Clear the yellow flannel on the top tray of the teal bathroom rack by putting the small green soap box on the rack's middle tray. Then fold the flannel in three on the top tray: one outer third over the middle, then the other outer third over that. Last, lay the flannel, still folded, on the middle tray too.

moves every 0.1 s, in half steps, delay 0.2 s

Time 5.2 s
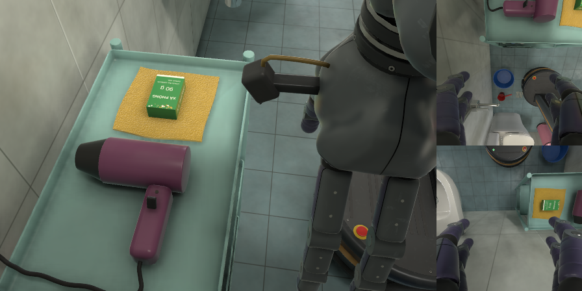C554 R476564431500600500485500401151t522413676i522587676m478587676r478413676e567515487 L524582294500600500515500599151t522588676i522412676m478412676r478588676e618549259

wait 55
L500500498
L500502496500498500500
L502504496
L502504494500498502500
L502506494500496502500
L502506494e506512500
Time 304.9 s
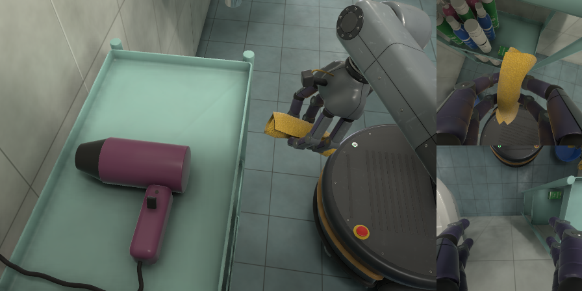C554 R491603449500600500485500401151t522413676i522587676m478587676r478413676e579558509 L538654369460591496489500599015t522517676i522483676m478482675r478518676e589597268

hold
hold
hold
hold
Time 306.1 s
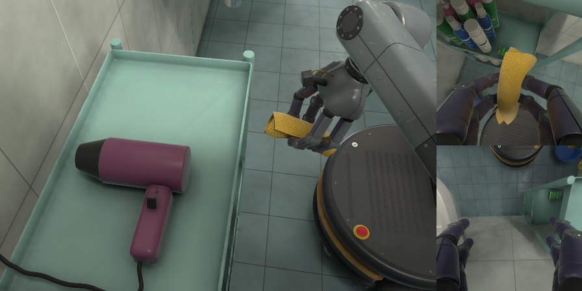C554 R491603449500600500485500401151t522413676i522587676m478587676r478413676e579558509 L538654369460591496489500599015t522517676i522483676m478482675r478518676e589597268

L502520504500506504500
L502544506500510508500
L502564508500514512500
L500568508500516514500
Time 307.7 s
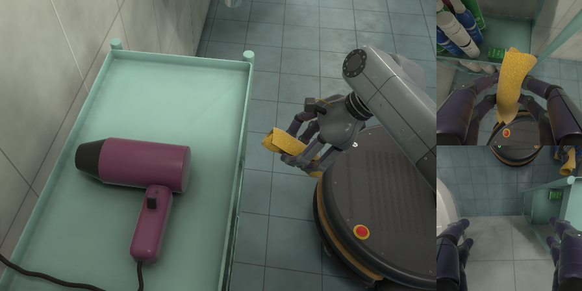C554 R491603449500600500485500401151t522413676i522587676m478587676r478413676e579558509 L538675372448585503505499600015t522517676i522483676m478482675r478518676e589592268

L500520502500506504500e498500502
L494546508500512510500
L480568512500516514500
L460568517500516516500
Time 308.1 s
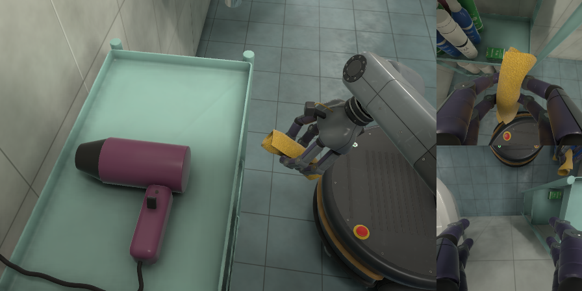C554 R491603449500600500485500401151t522413676i522587676m478587676r478413676e579558509 L538678372446584505508499600015t522517676i522483676m478482675r478518676e588591268

L442554519502512516500
L428534520502508512500
L420520518502506510500
L414510518502504510500e465502525
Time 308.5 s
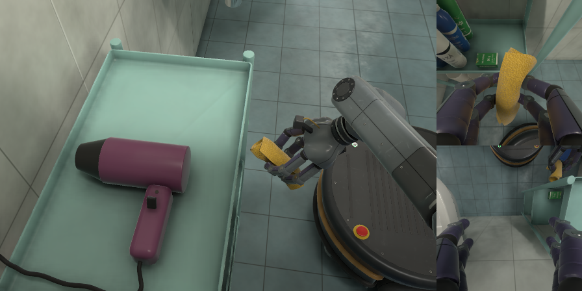C554 R491603449500600500485500401151t522413676i522587676m478587676r478413676e579558509 L529692376438578511518500598015t522517676i522483676m478482675r478518676e582596272

L414508518502504510500e465498525
L414506518502504510500e467498525
L416508518502504508500
L420518516502502508500
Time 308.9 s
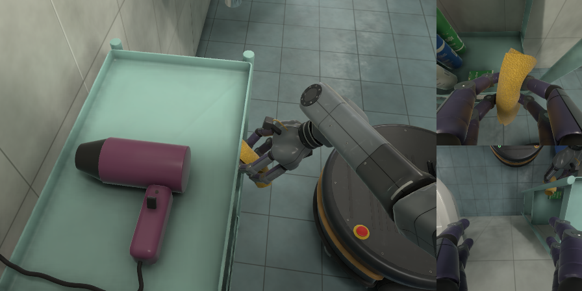C554 R491603449500600500485500401151t522413676i522587676m478587676r478413676e579558509 L511695380433573514521501598015t522517676i522483676m478482675r478518676e574597278

L428534514502502506500
L446556509
L464568507
L476566505e479528530
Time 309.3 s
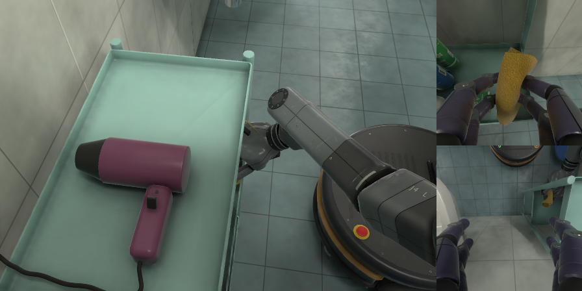C554 R491603449500600500485500401151t522413676i522587676m478587676r478413676e579558509 L494700384429569516523501597015t522517676i522483676m478482675r478518676e567599285

L482554502500500498500e483522526
L488540500e488516518
L494530500e492510512
L496514500
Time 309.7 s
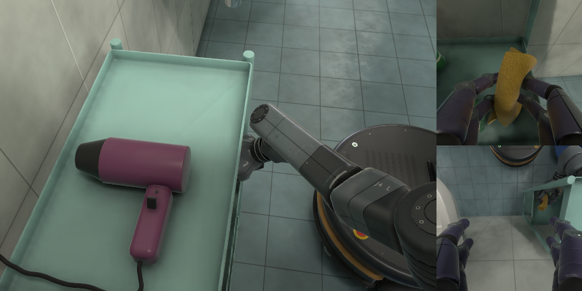C554 R491603449500600500485500401151t522413676i522587676m478587676r478413676e579558509 L487713385430569517524501597015t522517676i522483676m478482675r478518676e562605292

hold
hold
hold
L500502500
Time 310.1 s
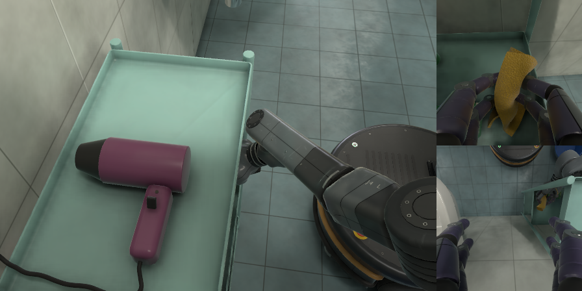C554 R491603449500600500485500401151t522413676i522587676m478587676r478413676e579558509 L486717385430569517524500597015t522517676i522483676m478483675r478518676e561606294

hold
hold
hold
Lt500501500i500499500m500499501r500501500
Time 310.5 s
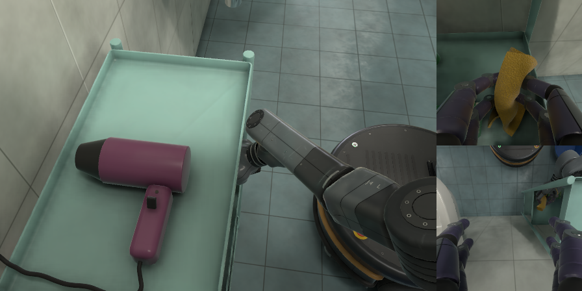C554 R491603449500600500485500401151t522413676i522587676m478587676r478413676e579558509 L486717385430570517524500597015t522517676i522483676m478483675r478518676e561606294

L498500500t500504500i500496500m500495501r500504500
Lt500508500i500492500m500492501r500507500
Lt500508500i500492500m500492500r500507500
Lm500494500
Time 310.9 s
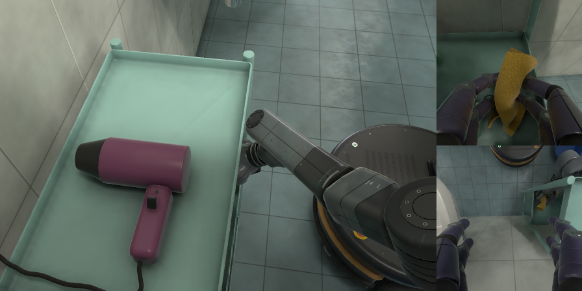C554 R491603449500600500485500401151t522413676i522587676m478587676r478413676e579558509 L486717385430570517524501597017t522518676i522482676m478482676r478519676e561606294

hold
L500500500
Lt500501500i500499500m500498500r500501500
L498500500t500502500i500499500m500497500r500502500
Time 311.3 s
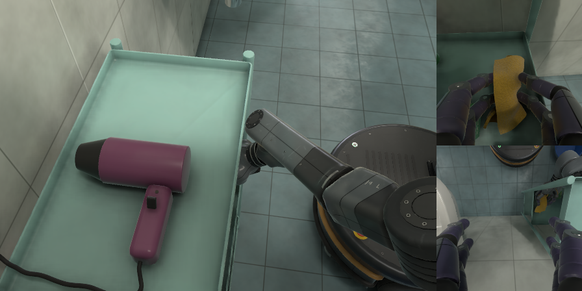C554 R491603449500600500485500401151t522413676i522587676m478587676r478413676e579558509 L486717385430570517524500597033t522526676i522474676m478474676r478526676e561606294

Lt500501500r500501500
L496500500t500503500i500497500m500496500r500503500
L496500500t500501500i500499500m500498500r500501500
L496498502t500504500i500496500m500496500r500504500
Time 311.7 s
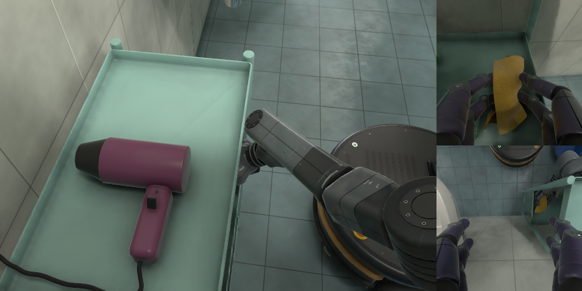C554 R491603449500600500485500401151t522413676i522587676m478587676r478413676e579558509 L485717385430569517523501597035t522527676i522473676m478472676r478527676e561606294

L496498502t500501500i500499500m500499500r500501500
L494496500t500505500i500494500m500495500r500506500
L494494500t500501500i500499500m500499500r500501500
L496492500t500507500i500493500m500494500r500507500
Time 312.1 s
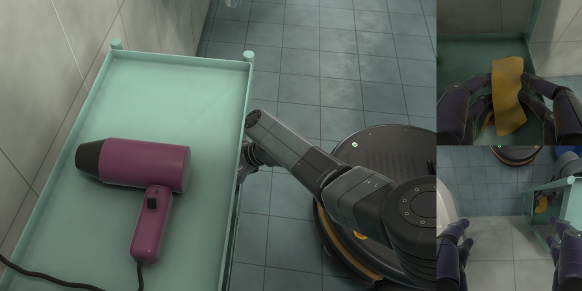C554 R491603449500600500485500401151t522413676i522587676m478587676r478413676e579558509 L484717385430569517523501597041t522531676i522470676m478469676r478530676e560606295

L498492498t500501500i500499500m500499500r500501500
L498494498t500507500i500492500m500493500r500508500
L498494500t500501500i500499500m500499500r500501500
L498494500t500508500i500491500m500492500r500508500
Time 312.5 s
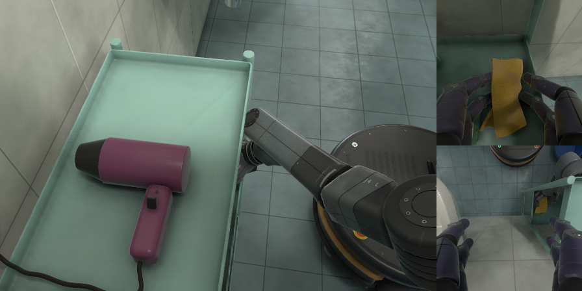C554 R491603449500600500485500401151t522413676i522587676m478587676r478413676e579558509 L483716385430569517524501597051t522535676i522465676m478465676r478535676e560606294

L498494500t500501500i500499500m500499500r500501500
Lt500507500i500492500m500492500r500508500
L500496500t500505500
Lm500495500
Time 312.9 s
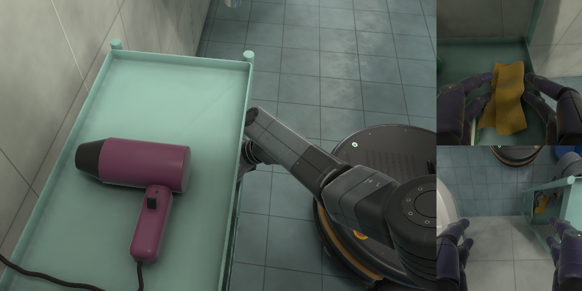C554 R491603449500600500485500401151t522413676i522587676m478587676r478413676e579558509 L483714385430569517524500597062t522541676i522460676m478460676r478540676e560605294

hold
hold
hold
hold
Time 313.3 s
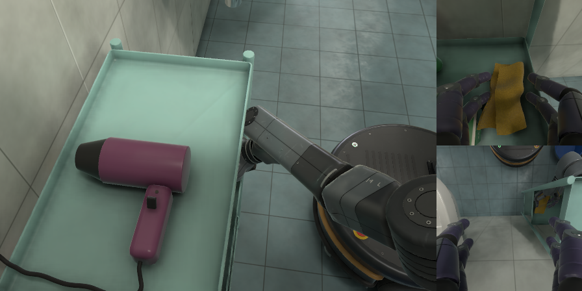C554 R491603449500600500485500401151t522413676i522587676m478587676r478413676e579558509 L483714385430569517524500597071t522545676i522455676m478455676r478545676e560605294

hold
hold
hold
hold
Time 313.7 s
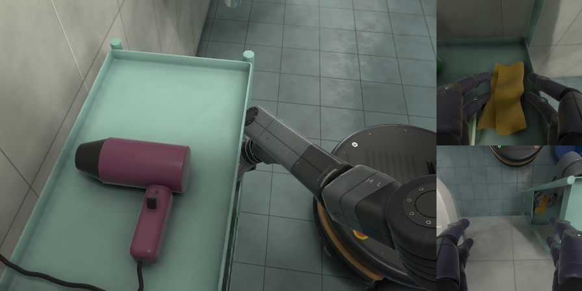C554 R491603449500600500485500401151t522413676i522587676m478587676r478413676e579558509 L483714385430569517524500597071t522545676i522455676m478455676r478545676e560605294

L500498500
hold
hold
hold
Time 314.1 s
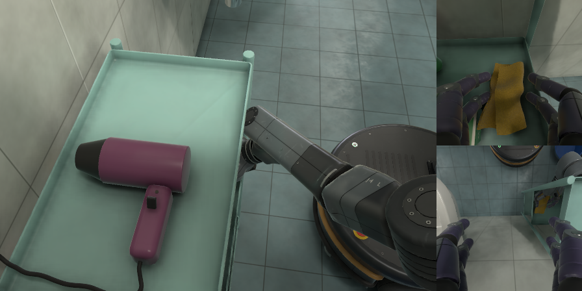C554 R491603449500600500485500401151t522413676i522587676m478587676r478413676e579558509 L483714385430569517524500597071t522545676i522455676m478455676r478545676e560605294

hold
hold
hold
hold
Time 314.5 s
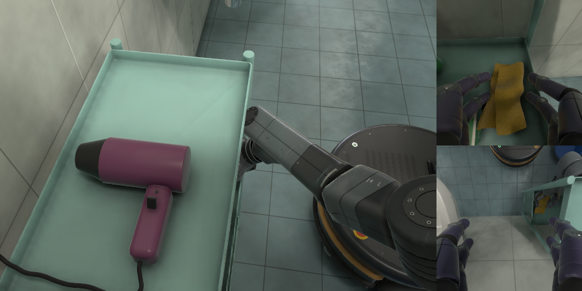C554 R491603449500600500485500401151t522413676i522587676m478587676r478413676e579558509 L483714385430569517524500597071t522545676i522455676m478455676r478545676e561605294

hold
hold
hold
hold
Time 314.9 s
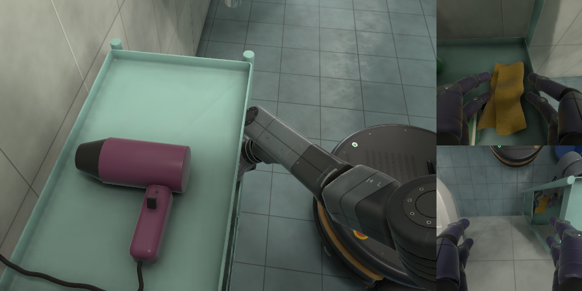C554 R491603449500600500485500401151t522413676i522587676m478587676r478413676e579558509 L483714385430569517524500597071t522545676i522455676m478455676r478545676e561605294

hold
hold
hold
hold
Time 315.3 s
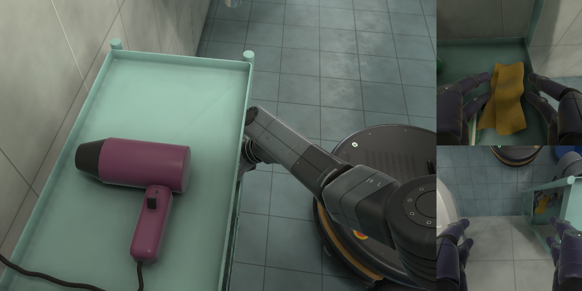C554 R491603449500600500485500401151t522413676i522587676m478587676r478413676e579558509 L483714385430569517524500597071t522545676i522455676m478455676r478545676e561605294

hold
hold
hold
hold
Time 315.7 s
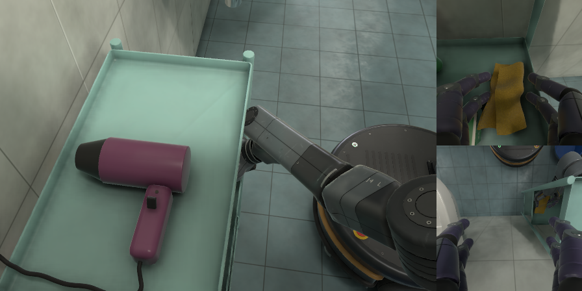C554 R491603449500600500485500401151t522413676i522587676m478587676r478413676e579558509 L483714385430569517524500597071t522545676i522455676m478455676r478545676e561605294

hold
L500502500t500499500i500501500m500501500r500499500
Lt500496499i500506499m500506499r500494499
L500504500t500497500i500503500m500503500r500496500
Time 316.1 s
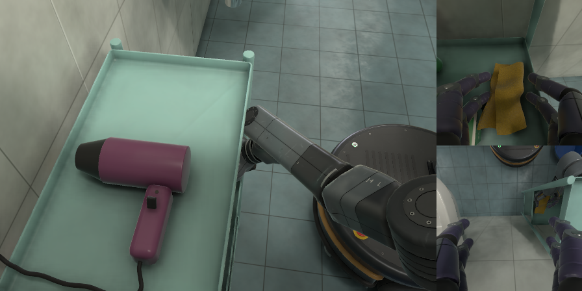C554 R491603449500600500485500401151t522413676i522587676m478587676r478413676e579558509 L483714385430569517524500597071t522545676i522455676m478455676r478545676e561605294

L500506500t500495500i500505500m500505500r500495500
L500508500t500496500i500505500m500505500r500495500
L500506500t500495500i500505500m500505500r500495500
L500508500t500495500i500505500m500505500r500495500
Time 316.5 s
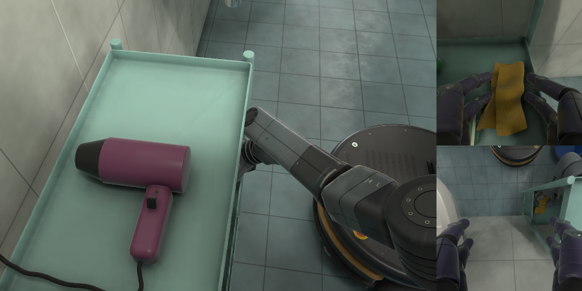C554 R491603449500600500485500401151t522413676i522587676m478587676r478413676e579558509 L483715385430569517524500597064t522542676i522458676m478459676r478541676e560605294

L500508500i500505500m500505500r500495500
L500508498t500496500i500505500m500505500r500495500
L502508498t500496500i500504500m500504500r500496500
Lt500498500r500497500
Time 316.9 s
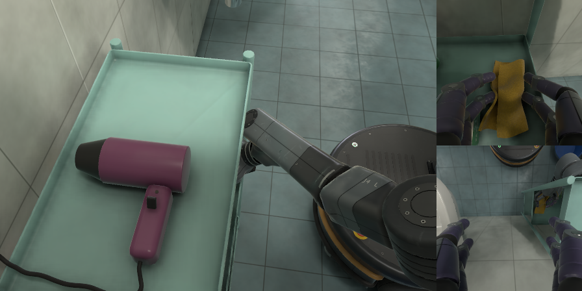C554 R491603449500600500485500401151t522413676i522587676m478587676r478413676e579558509 L483716385430569517524501597052t522536676i522464676m478465676r478535676e560606295

Lt500495499i500508498m500507498r500492498
Lt500492498i500512497m500512497r500487497
Lt500493499i500510498m500510498r500490498
L500502500t500493499i500508498m500509498r500491498
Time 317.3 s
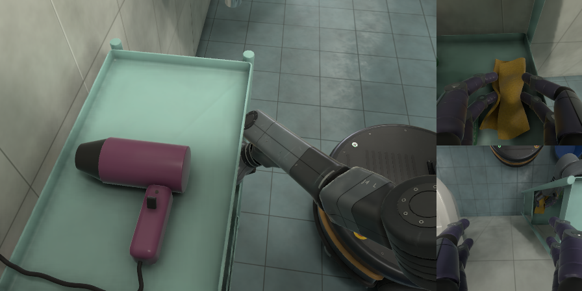C554 R491603449500600500485500401151t522413676i522587676m478587676r478413676e579558509 L483717385430570516524501597043t522532675i522469675m478469675r478531676e560607295

Lt500503502i500494503m500495503r500506502
Lt500504502m500491503r500509503
Lt500500502i500499503m500498503r500501503
L500500500t500490501m500504501r500497501
